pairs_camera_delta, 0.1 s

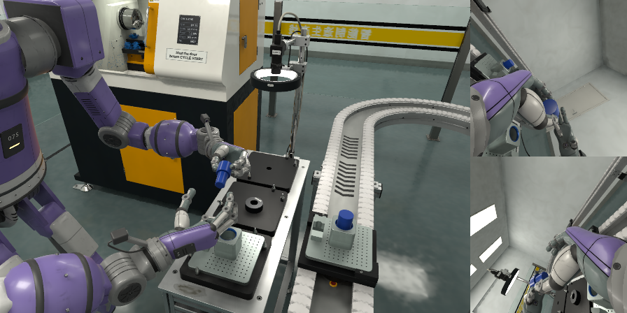R -51 85 680, 25 -69 68, 97 13 -22, 68, tips 15 5 124, 24 88 126, 6 87 125, -10 41 65. L -22 28 775, -23 39 -89, -97 -11 20, 26, tips 15 -24 124, 24 -65 125, 7 -66 125, -10 -42 56. Camera 1396, 0 -85 -52

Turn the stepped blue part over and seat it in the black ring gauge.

R: position x=-9 y=+14 z=-22 rotation rx=-5.3 ry=-1.0 rz=+0.6 grip=+2 thumb thumb_x=+0 thumb_y=-1 thumb_z=+0 index index_x=+0 index_y=+1 index_z=+0 middle middle_x=+0 middle_y=+2 middle_z=+0 ring ring_x=+0 ring_y=+0 ring_z=+1 | L: position x=+9 y=-5 z=+20 rotation rx=+8.6 ry=-0.1 rz=-3.3 grip=-15 thumb thumb_x=+4 thumb_y=-27 thumb_z=-9 index index_x=-2 index_y=+14 index_z=-4 middle middle_x=-1 middle_y=+15 middle_z=-6 ring ring_x=+0 ring_y=-1 ring_z=+0
